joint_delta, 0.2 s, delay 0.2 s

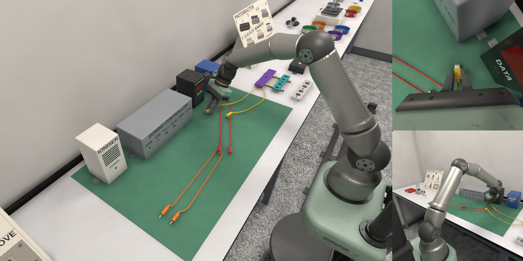R joints -1 36 -16 90 42 57 -101, 638 -14 827, 18 39 -91, 91 -42 0, 16. Torso joints 367. Base. Camera 177 762 1525, 42 -61 -68, -82 -57 0

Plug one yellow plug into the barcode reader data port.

R435445441577521383726484 B500500500
